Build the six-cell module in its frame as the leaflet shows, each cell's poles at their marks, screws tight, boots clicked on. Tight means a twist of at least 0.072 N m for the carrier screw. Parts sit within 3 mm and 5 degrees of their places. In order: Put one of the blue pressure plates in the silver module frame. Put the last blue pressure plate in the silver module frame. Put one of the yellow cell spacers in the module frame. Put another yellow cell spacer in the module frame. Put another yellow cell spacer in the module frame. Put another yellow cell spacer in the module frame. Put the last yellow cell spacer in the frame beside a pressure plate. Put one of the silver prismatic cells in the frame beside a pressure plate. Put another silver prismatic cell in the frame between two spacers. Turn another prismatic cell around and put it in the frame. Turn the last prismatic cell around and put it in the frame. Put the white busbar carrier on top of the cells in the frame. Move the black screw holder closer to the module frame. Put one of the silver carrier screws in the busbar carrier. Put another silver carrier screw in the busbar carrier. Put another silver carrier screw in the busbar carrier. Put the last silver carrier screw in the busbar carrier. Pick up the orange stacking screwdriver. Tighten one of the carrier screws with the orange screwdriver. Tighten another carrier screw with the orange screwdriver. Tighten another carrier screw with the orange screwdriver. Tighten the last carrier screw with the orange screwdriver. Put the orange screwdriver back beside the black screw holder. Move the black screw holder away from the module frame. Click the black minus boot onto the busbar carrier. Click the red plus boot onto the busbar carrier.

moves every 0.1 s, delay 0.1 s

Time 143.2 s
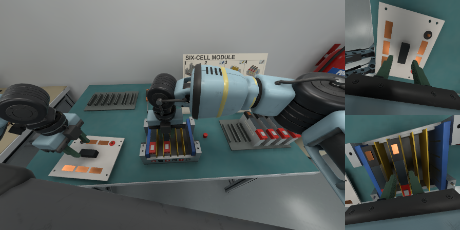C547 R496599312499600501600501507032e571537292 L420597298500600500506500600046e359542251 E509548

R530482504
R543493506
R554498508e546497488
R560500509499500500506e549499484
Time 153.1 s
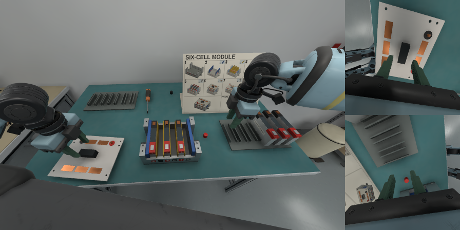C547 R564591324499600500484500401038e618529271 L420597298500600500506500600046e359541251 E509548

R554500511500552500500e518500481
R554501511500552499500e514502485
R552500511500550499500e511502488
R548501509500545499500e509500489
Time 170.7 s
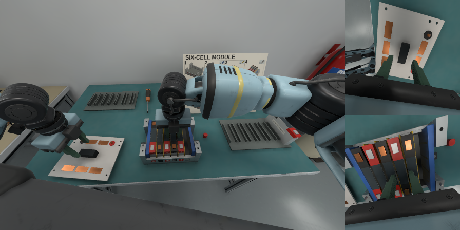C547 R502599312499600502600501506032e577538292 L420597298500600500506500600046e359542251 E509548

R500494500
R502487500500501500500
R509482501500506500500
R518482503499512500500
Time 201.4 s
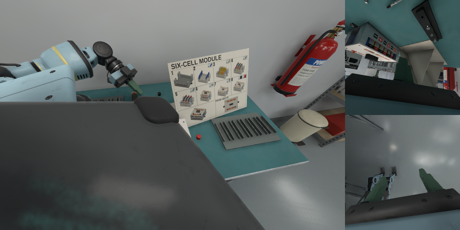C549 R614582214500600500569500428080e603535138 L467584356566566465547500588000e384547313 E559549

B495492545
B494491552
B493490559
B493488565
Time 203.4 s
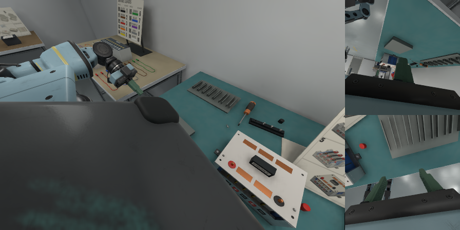C549 R614582214500600500569500428080e602535137 L467584356566566465547500588000e385547315 E559549

B499498512
hold
hold
hold
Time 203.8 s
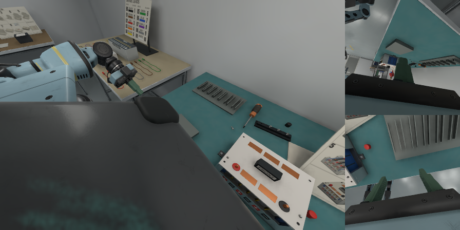C549 R614582214500600500569500428080e602535138 L467584356566566465547500588000e384547313 E559549

hold
hold
E489500
E465499
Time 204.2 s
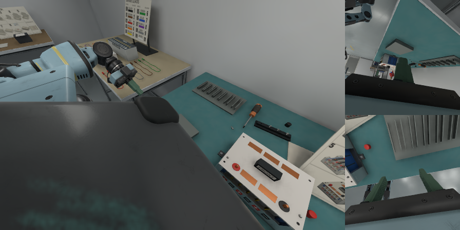C549 R614582214500600500569500428080e603535138 L466584356566566465547500588000e384547313 E559549

E432498
E400497
E374496
E359496
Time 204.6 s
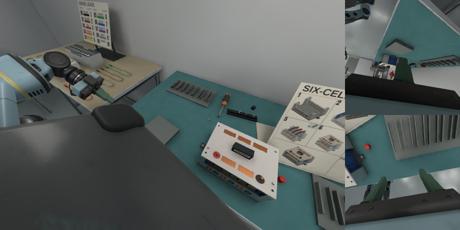C548 R614582248500600501588500452080e626535172 L430584339574566487518500598000e365547273 E541549

E355495
E363495
E382496
E411497
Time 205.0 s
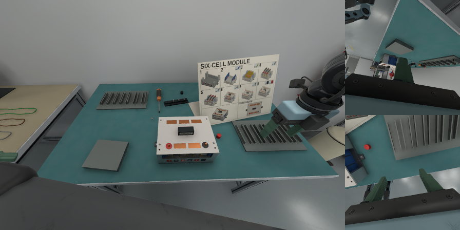C547 R583582309500600500599500512080e637535254 L381585276568566532458500591000e366547185 E506548

E446498
hold
hold
hold
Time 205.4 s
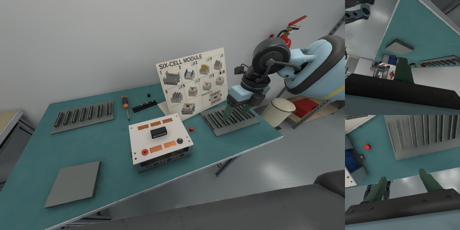C547 R561582326500600500593500536080e627536286 L373585245558566548437500578000e381547152 E492547

hold
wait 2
L504501505500501502500
L509502512500503504500
L517503522500505508500
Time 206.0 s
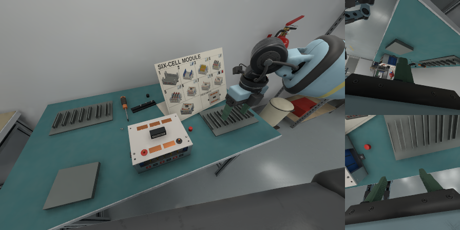C547 R561582326500600500593500536080e627536287 L374585245557567548437499578000e381547152 E491547

L524505532501507511500
L531507539500510514500e479495527
L535507544500511515526e474496539
L536507548500512516500e471494551
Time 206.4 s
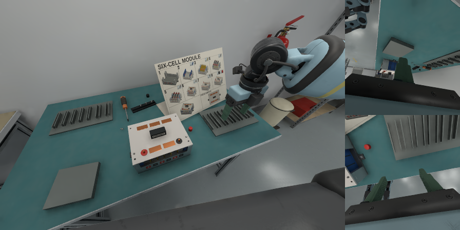C547 R561582326500600500593500536080e627536287 L384587258551575541447490584000e374545160 E491547

L535508547499513516500e472493561
L536508546499513515500e475497568
L536507546499513514500
L535506547498514514500
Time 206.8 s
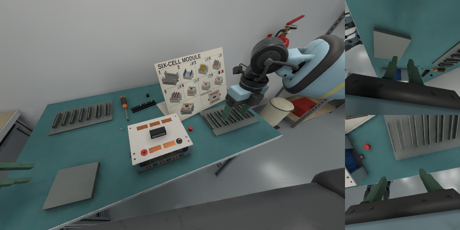C547 R561582326500600500593500536080e627535287 L400591279539587531467481593026e362543186 E491547

L536508547497514514500
L536507547497515514500
L536506547496515513500
L536506547496515512500e527495582
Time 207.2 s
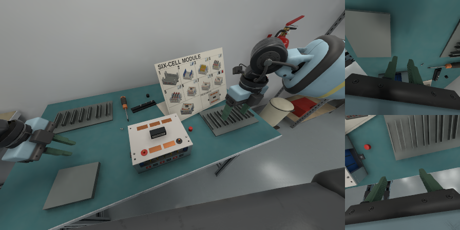C547 R561582326500600500593500536080e627536287 L415594300525595520493481598026e360543223 E491547

L535506546495515512500e534493575
L534506546495515512500e541494569
L535507545495515511500e547496563
L530509538495513509500
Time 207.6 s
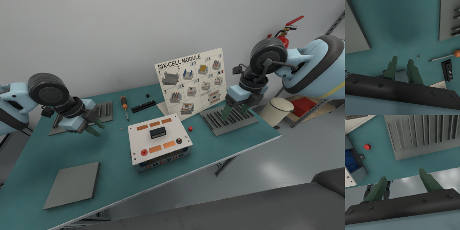C547 R561583327500600500593500536080e627536287 L431597321511599508518490598026e375541257 E491547

L523513529496510507500
L513522518497506504500
L506529509499503502500
L502527503
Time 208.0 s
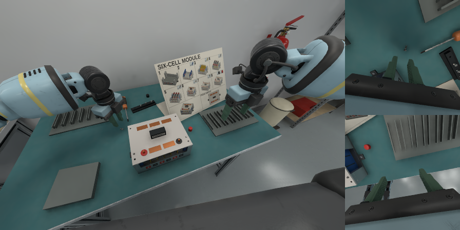C547 R561583327500600500593500536080e626536287 L441603334501600500533500594026e391543275 E491547

L500518501
L500509500
hold
hold
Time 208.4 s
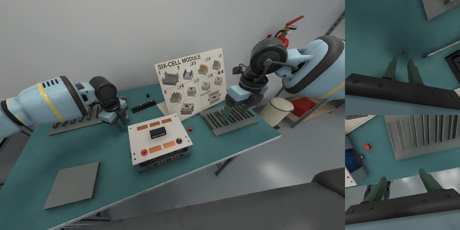C547 R561583327500600500593500536080e627536287 L442611335500600500534500594026e393547276 E491547

hold
L499504500500502500500
L498509500
L497512501499503500500
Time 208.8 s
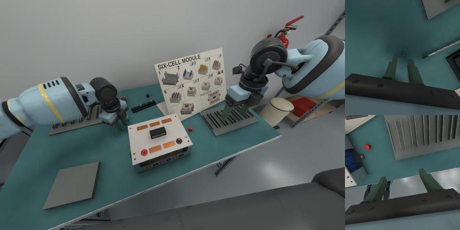C547 R561583327500600500593500536080e627536287 L442612335500600500536500593026e393548276 E491547

L497513501499503500500
L499511500500502500500e501502501
L500508500
L500503500
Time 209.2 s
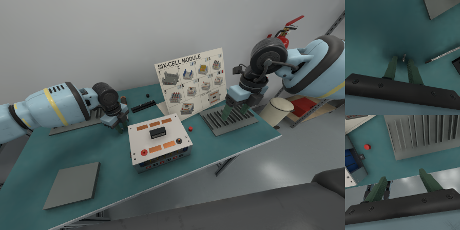C547 R561582326500600500593500536080e627536287 L441617335500600500539500592026e394550276 E491547

hold
hold
L500503500500500500474
hold
hold
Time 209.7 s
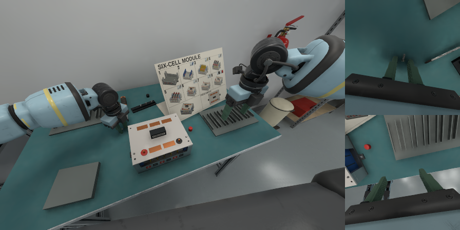C547 R561582326500600500593500536080e627536287 L441617336500600501539499592017e393550276 E491547

hold
L499502499
L499498499
L499493499
L500488500
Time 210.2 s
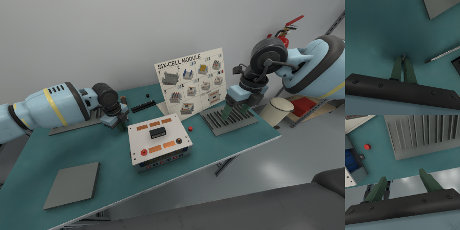C547 R561582326500600500593500536080e627536287 L441617335500600500539500592008e393549275 E491547

L500488500
L500493500
hold
hold
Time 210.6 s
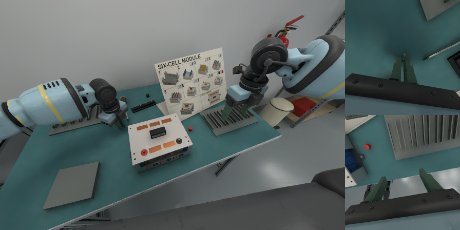C547 R561582326500600500593500536080e627536287 L441613335500600500539500592008e393548275 E491547

L500494500
L501486500
L501475500499500499500
L502467500499499497500
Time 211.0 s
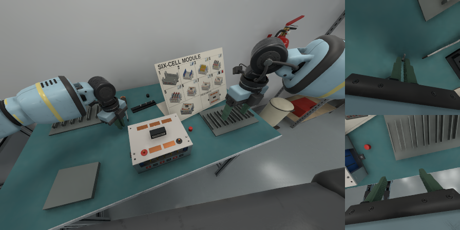C547 R561582326500600500593500536080e627536287 L441610335500600500539500592008e393546275 E491547

L504471498499498493500e493488494
L506479495499497488500e490494493
L509487494498496483500
L512492492497495479500
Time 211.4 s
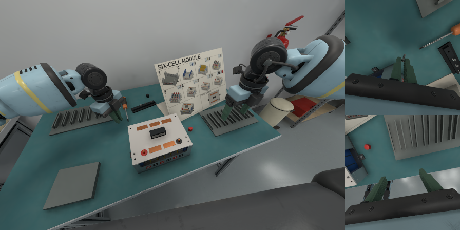C547 R561582327500600500593500536080e627536287 L443598334511599499536497593008e390542273 E491547

L513493492497495477500
L512494492496495477500
L512493492496495477500
L512493492496495477500
